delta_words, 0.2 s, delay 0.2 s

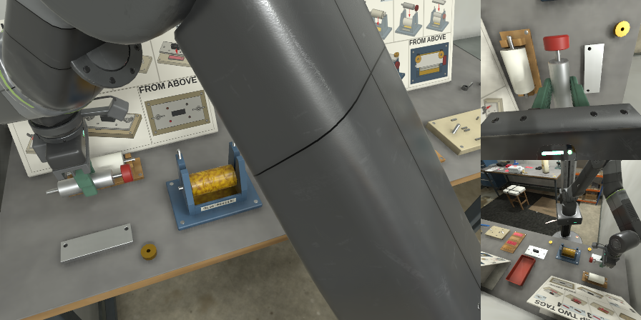R -255 447 368, 1 100 0, 34 0 -94, 29. Base. Camera 535, 2 72 69, 100 -2 0

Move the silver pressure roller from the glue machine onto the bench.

R left 2 down 44 tipaway 0 close 29 B500500500
